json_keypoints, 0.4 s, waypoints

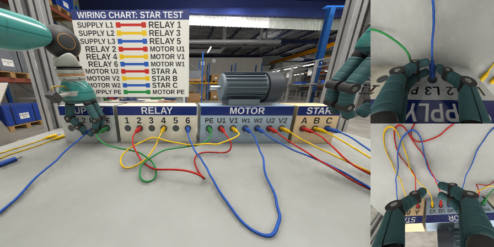R 441 -311 148, 23 0 -97, 1 100 0, 22, tips 0 -20 146, 12 19 147, -12 19 147. L 592 301 58, 13 0 -99, 4 100 1, 12, tips 0 15 145, 12 -14 146, -12 -13 146. Base. Head 0 15. Camera 199 0 183, 97 0 -26, 0 -100 0
{"right": {"points": [414.1, -311.3, 264.8, 441.2, -331.8, 147.8, 441.4, -289.9, 148.0], "thumb": [0.0, -20.1, 145.5], "index": [11.5, 19.1, 146.7], "middle": [-11.5, 18.8, 146.6]}, "left": {"points": [577.0, 301.0, 177.5, 593.1, 316.9, 58.5, 591.8, 285.1, 58.4], "thumb": [0.0, 15.4, 144.9], "index": [11.5, -13.6, 146.4], "middle": [-11.5, -13.5, 146.1]}, "base": [0.0, 0.0, 0.000], "head": [0.000, 0.258]}

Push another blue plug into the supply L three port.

{"right": {"points": [414.1, -311.3, 264.6, 441.3, -332.1, 147.6, 441.5, -289.8, 147.8], "thumb": [0.0, -20.8, 145.2], "index": [11.5, 18.7, 146.8], "middle": [-11.5, 18.9, 146.5]}, "left": {"points": [576.1, 302.9, 178.3, 592.9, 311.9, 59.4, 592.1, 291.9, 59.5], "thumb": [0.0, 11.4, 144.9], "index": [11.5, -8.7, 146.4], "middle": [-11.5, -12.3, 146.2]}}
